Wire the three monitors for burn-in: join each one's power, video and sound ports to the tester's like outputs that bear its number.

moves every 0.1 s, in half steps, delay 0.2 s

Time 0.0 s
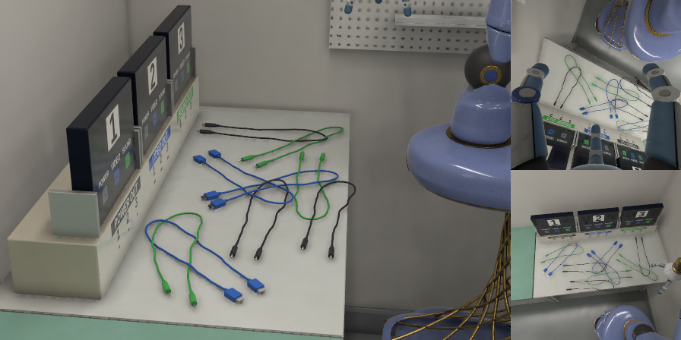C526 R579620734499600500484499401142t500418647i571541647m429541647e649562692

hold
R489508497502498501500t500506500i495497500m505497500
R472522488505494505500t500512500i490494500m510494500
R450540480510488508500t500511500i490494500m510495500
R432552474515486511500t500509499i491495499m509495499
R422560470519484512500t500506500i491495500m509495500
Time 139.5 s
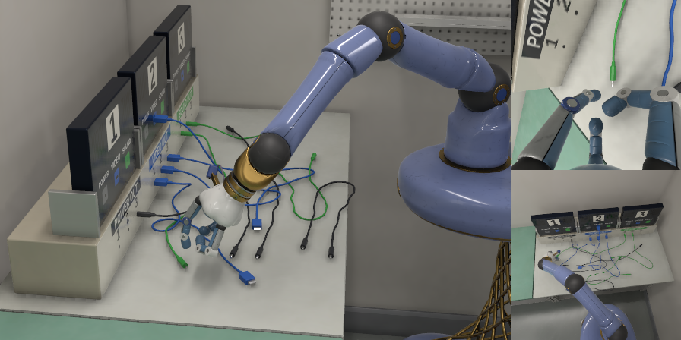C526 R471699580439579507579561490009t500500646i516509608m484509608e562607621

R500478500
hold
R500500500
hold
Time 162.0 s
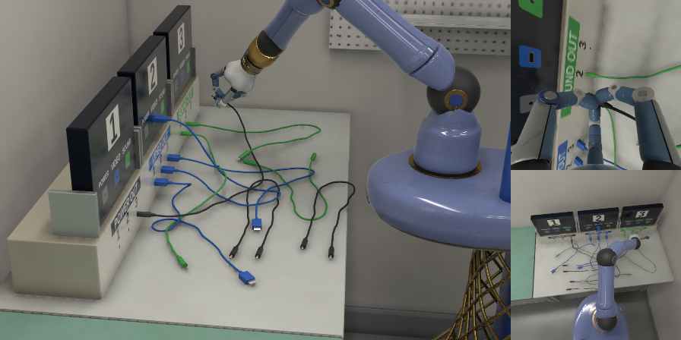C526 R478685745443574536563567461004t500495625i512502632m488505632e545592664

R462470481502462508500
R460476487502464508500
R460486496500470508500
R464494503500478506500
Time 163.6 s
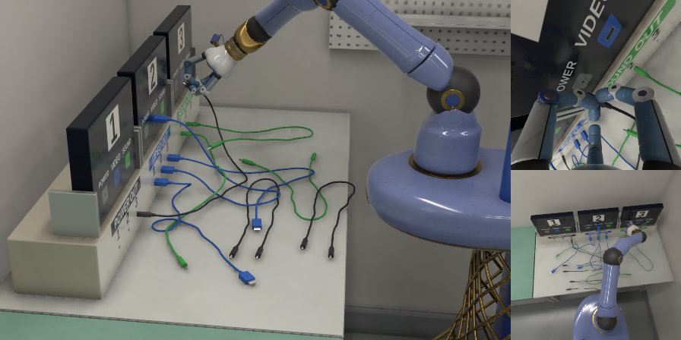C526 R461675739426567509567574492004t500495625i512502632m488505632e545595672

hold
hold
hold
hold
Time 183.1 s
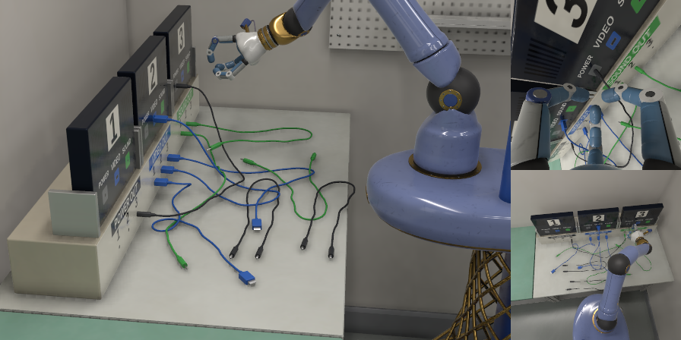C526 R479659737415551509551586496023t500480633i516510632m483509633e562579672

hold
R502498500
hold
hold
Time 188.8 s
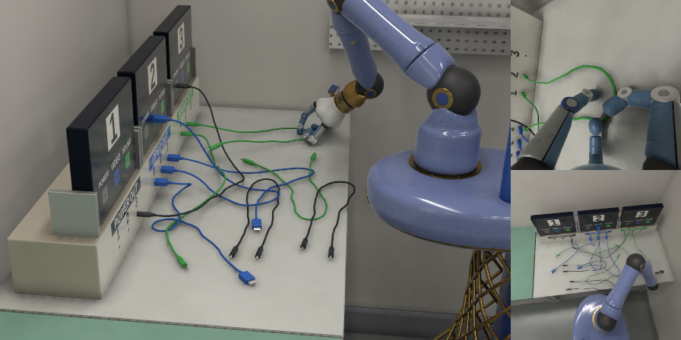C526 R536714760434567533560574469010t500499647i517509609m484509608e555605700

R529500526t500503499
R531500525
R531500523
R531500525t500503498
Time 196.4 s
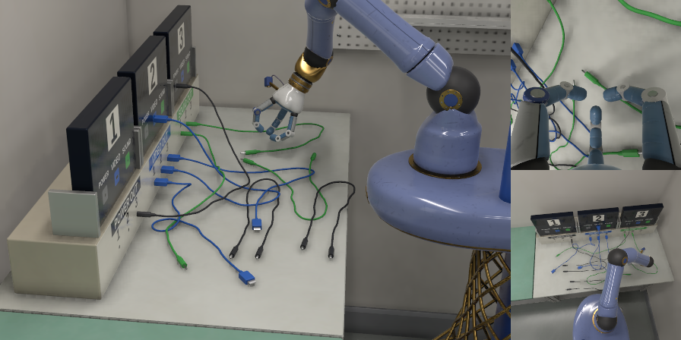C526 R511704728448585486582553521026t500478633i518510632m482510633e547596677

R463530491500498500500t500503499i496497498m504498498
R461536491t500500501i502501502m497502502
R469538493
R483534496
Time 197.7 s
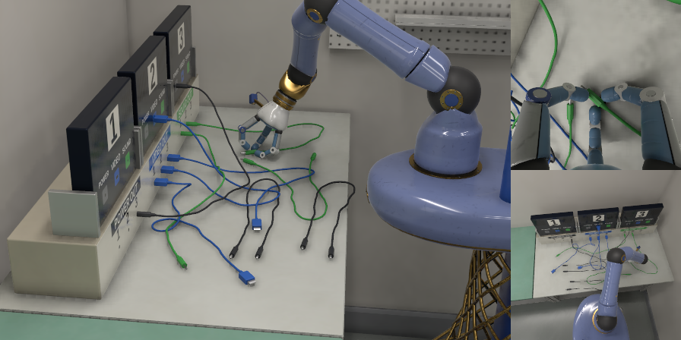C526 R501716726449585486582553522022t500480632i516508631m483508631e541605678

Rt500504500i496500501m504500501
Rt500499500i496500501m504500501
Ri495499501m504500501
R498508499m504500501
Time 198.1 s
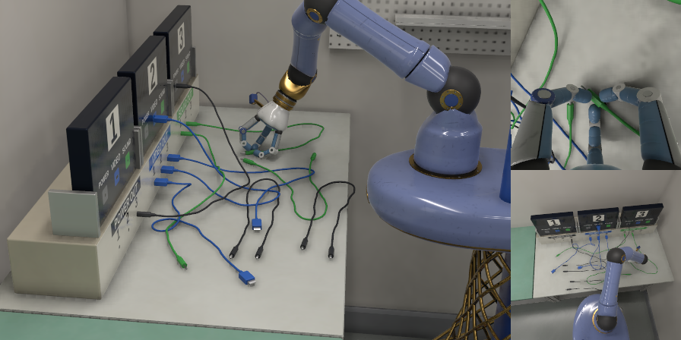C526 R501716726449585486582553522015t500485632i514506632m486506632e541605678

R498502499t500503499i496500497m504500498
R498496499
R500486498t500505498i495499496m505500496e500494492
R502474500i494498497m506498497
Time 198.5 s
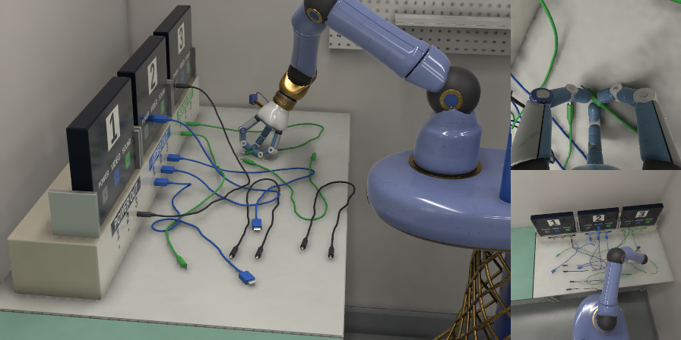C526 R501716726449585486582553522011t500485632i511505632m488505632e541604678

R500466500i493497496m507498496
R500466500i492497495m508497495
R500476500t500502499i491497494m509497494
Ri490497494
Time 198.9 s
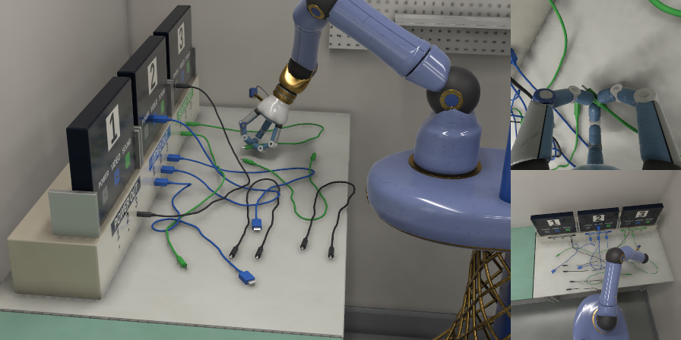C526 R501710726448584486582554522009t500488630i511505632m488505632e542602676

Ri489497493m510497493
Rt500502500m511497493
R498498500t500503500i488496492m512496492
R493486496i487496491m513496491
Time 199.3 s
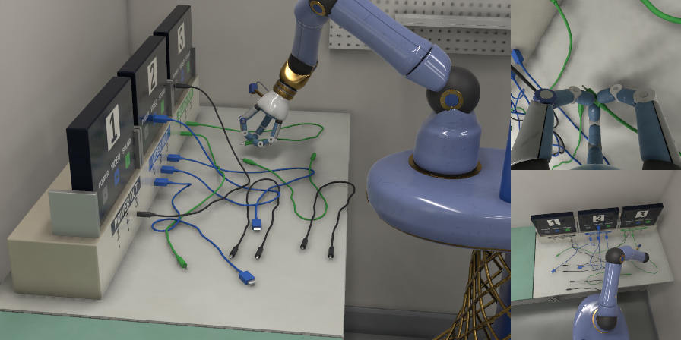C526 R501708726448584486582554522008t500489629i511504632m488505632e543600675

R486472487t500503499i486496490m514496490
R483456473499504504500i486496489m515495489
R480442460498512507500t500503499i485495488
R476430446499516511500i484495487m516495487
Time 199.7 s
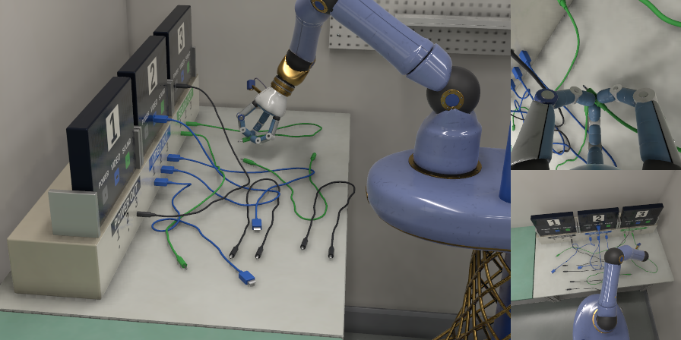C526 R498703723447584487581555521007t500490629i511504632m488505632e545596672

R472426437497518513500t500503499i483495487m517494487e542440436
R459430436497518513500i482495486m518494486
R444436440497518513500t500504499i482494485
R431446447499518513500i481494485m519494485
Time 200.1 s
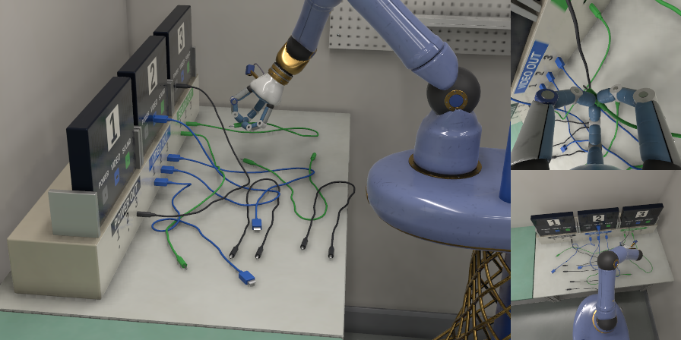C526 R492688711439579493578562510007t500490629i511504632m488505632e553583659

R422458451499520515500
R412468460499520515500t500503500i482495486m518494486
R408474471501518514500t500502500i482496486m517495486
R415484482501516512500
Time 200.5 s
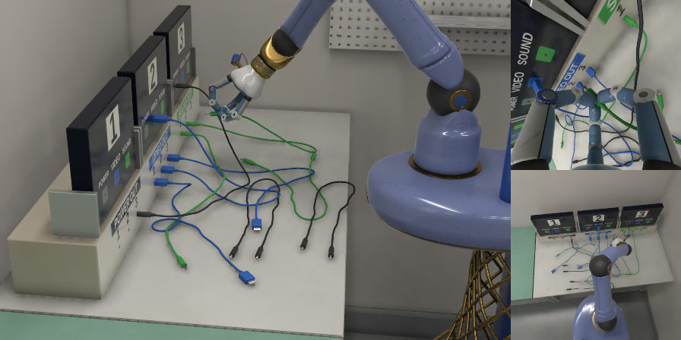C526 R475678701431572502572569498007t500491629i511505633m488505632e557580651

R426490494500512510500t500501501i483496487m517495487e470524481
R447496501501508506500i483497487m517496487
R466500502t500500501
R484500502
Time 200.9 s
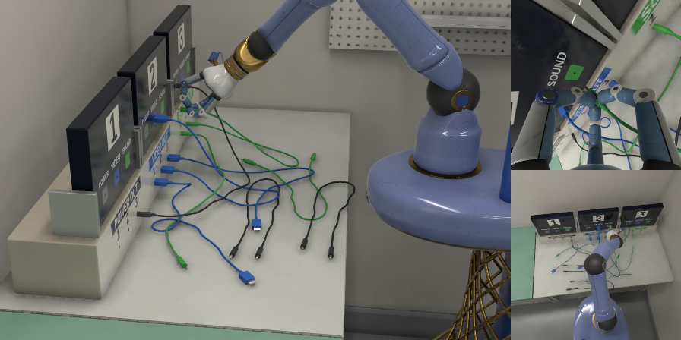C526 R460675699427568508567573492007t500491629i511505633m488505632e553583648

Rt500499502
Rm516496487
hold
R499500502
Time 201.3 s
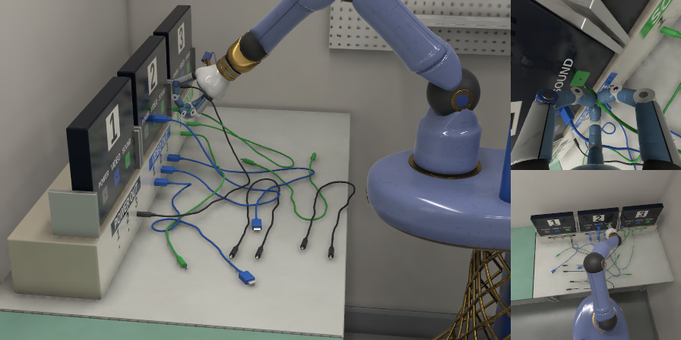C526 R457675699427567509567574492007t500491629i511505633m488506632e550585647

R493498504500502500500m517496487
R485494506500506500500
R484494504
R486496503t500499502i483498487
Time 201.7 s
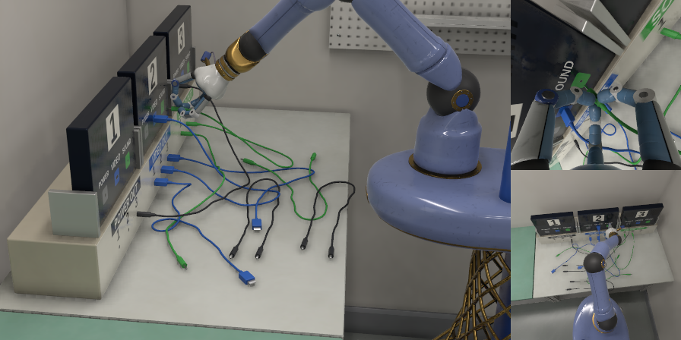C526 R456675700427567510567574491007t500490630i511505633m488506632e550586647

R488500503m517497487
R488500501
hold
Rm516496487
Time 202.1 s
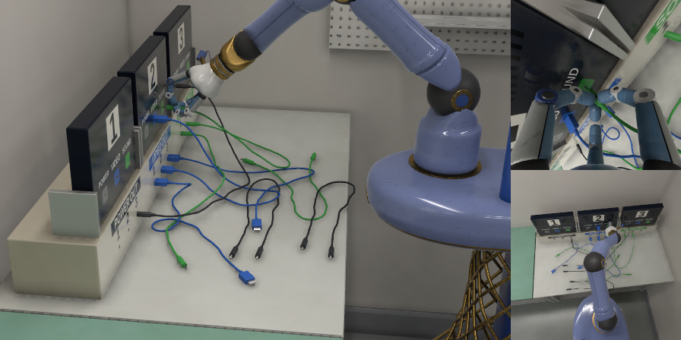C526 R453675700427567511567574490008t500490631i511505633m488506632e549586648

hold
hold
R494500500500500510500t500504498i478494480m522492480
R491500498502500518500t500505497i477493479m523492479
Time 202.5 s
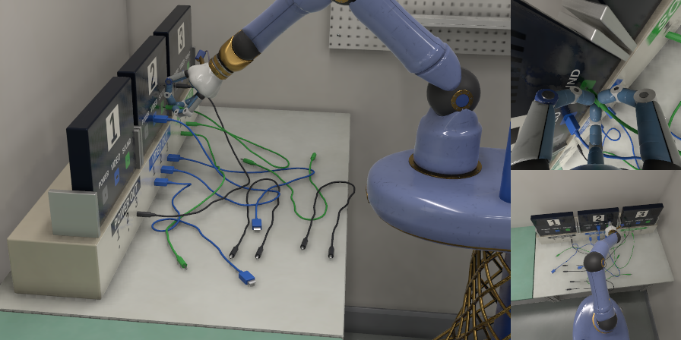C526 R453674700427567511567574490008t500489631i511506632m488506632e549587648

R490500500503500522500
R488498501503500522500i478494481m522492481
R486498501502500518500t500504498
R484498502501500512500
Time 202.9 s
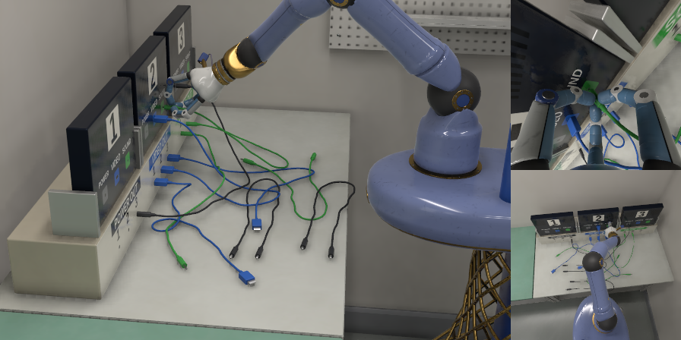C526 R452674700419558512557582491008t500490631i511506632m488507631e547588646

hold
R490498500501500504500t500503499
hold
Rm522492481
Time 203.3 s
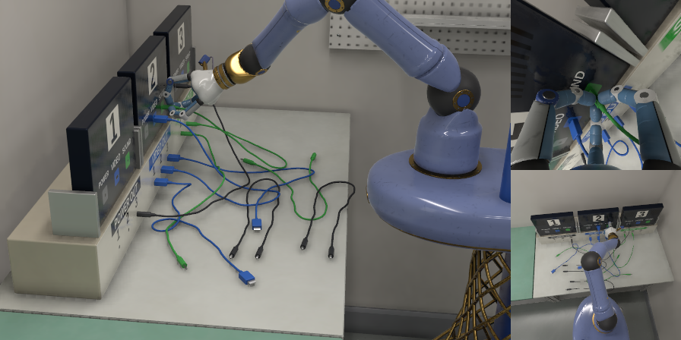C526 R450674700416552513552585492007t500491630i511506632m488507631e545591645

hold
R498500500
R502500500
R504500499
Ri477494481
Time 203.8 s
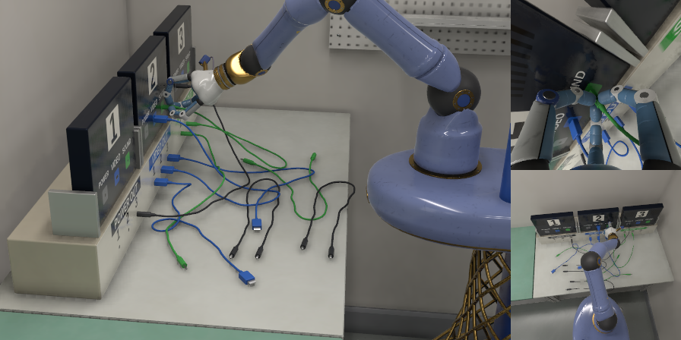C526 R450674700415552513551586492007t500491631i511506632m488507631e545591644

hold
Rt500503499
Rt500502499i483493486m517493486
Rt500501500i493498496m507498496
Rt500499500i500501500m500501500
Rt500499500i501501500m499501500
Rt500498500i501502500m498502500
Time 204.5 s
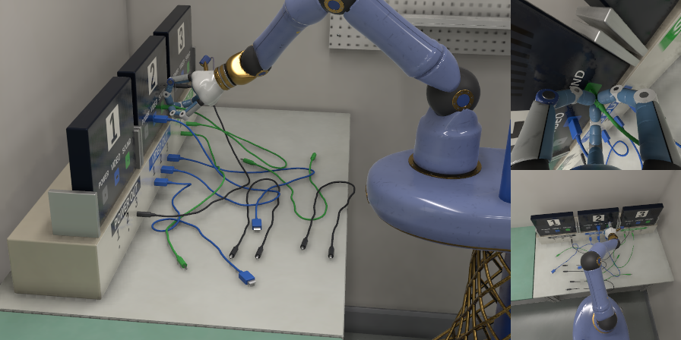C526 R451674700415552513551586492008t500490631i511505632m488506632e545591644

Rt500497500i502502500m498502500
Rt500493500i504504500m495504500
Rt500490501i508506500m493505500
Rt500491501i506504500m495503500
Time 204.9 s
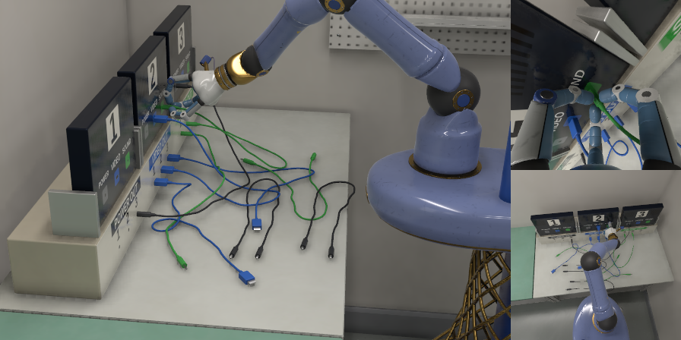C526 R451674700415552513551586492015t500486631i514508632m485508632e545591644

hold
Rm500500501
Rt500498501
hold
hold
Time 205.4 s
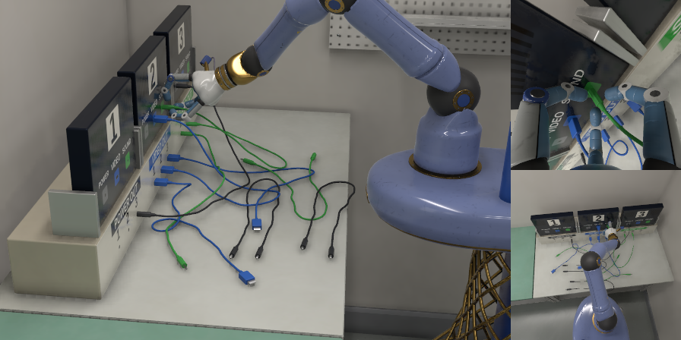C526 R451674700415551513551586492029t500478632i520512632m480511633e545591644

R508488498t500500501m501500500
R520476497500500498500t500504499i495497498m505497497
R538468495497504495500t500509496i489494494m511494493
R556470494494510491500t500512493i484491489m516491489
R573486494490516486500t500499501i501500501m499501501
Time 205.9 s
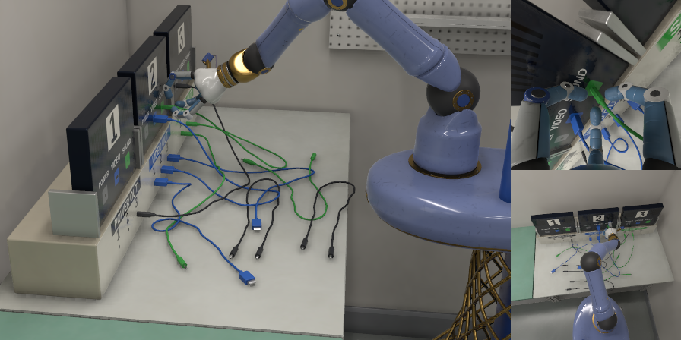C526 R453672700415552513551586492027t500479632i519511632m482511632e548588644

R583506496487522481500t500494504i507504506m492504506
R582528498486524477500e545470497
R576544500486526477500e526482496
R571552503488528478500e514490497
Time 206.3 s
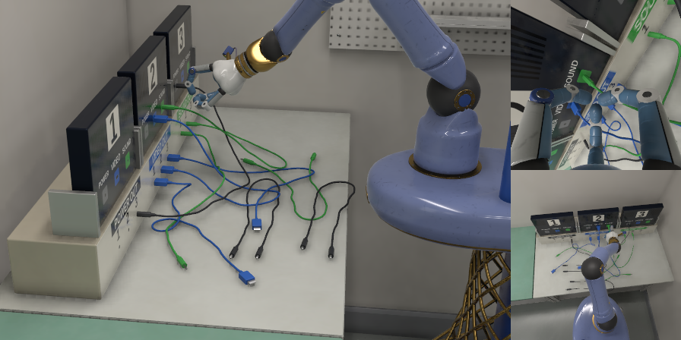C526 R470670699424562519558579478018t500482632i515508631m486508631e561577643

R571554505491530480500e507496496
R571556505491530480500e503500495
R571554503491530482500e498502492
R569554505494530483500
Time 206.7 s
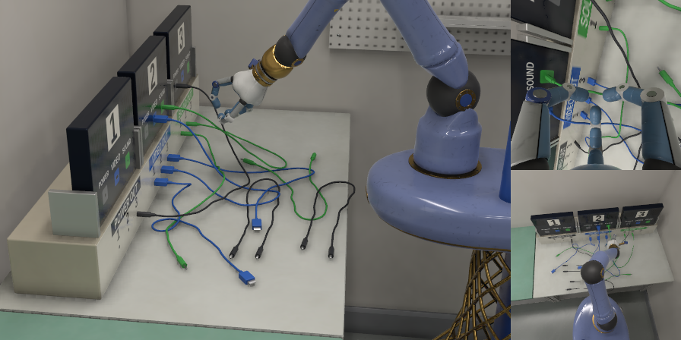C526 R484680700436572526562569462024t500480633i517510633m483510632e563575642

R567556504496530483500
R557562506498530482500
R543564508499528486500
R525556510500522490500
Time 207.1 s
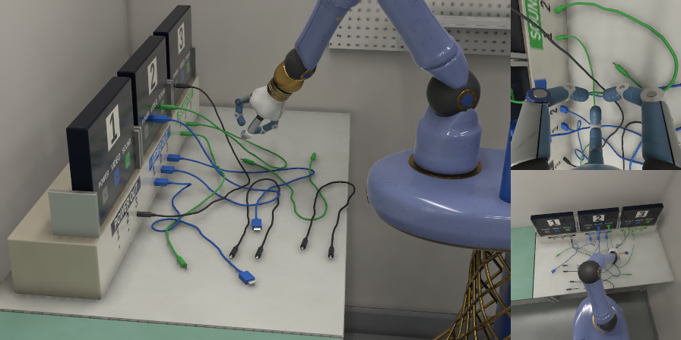C526 R499692701452581535560559445024t500480633i517510633m483510632e561577639

R509540510499512494500
R502522508
R500508502500502498500
hold
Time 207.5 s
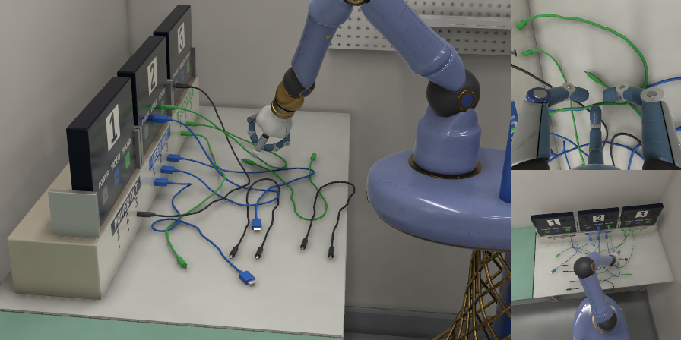C526 R505703703465584540555554436024t500480633i517510633m483510632e552585636

hold
R486516518
R473534533
R471546534500502500500
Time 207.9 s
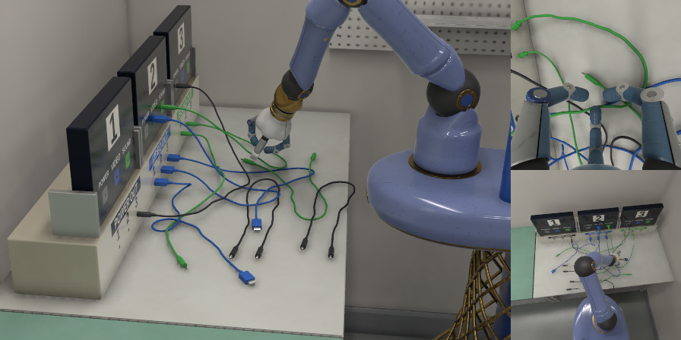C526 R505704703466585541555553435024t500480633i517510633m483510632e552585637

R481546523
R489538513
R494528508m501501500
R497516505m501502501
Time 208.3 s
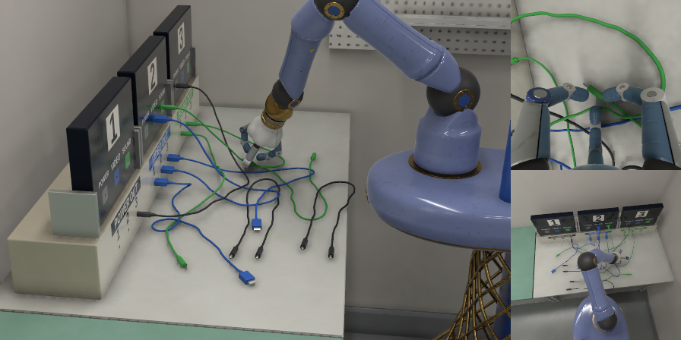C526 R500713710466585541554553435024t500480633i517510633m482509632e543594641

Rm500504503
R499510504m500506503
Ri501503502
Rm500507504
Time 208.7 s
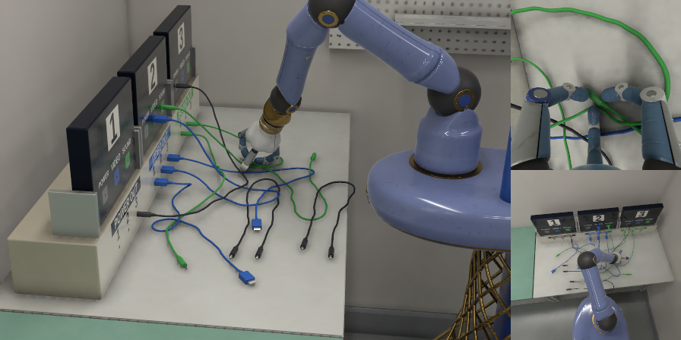C526 R499716710466585541554553435022t500480633i517508631m483506630e541597641

Rm500508504
Rt500501500i500503502m500507504
Rt500505500i496500501m504502503
Rt500505500i496499501m504501502
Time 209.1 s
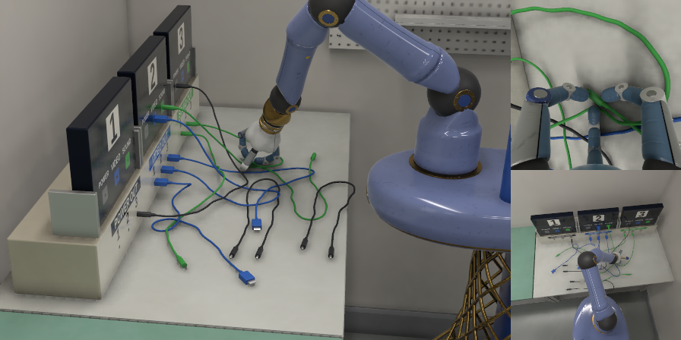C526 R499716710466585541554553435022t500480633i517508632m483507631e541597641

Rt500505500
Rt500499500i496499501m504502502
Ri496499501m504501502
Ri498501500
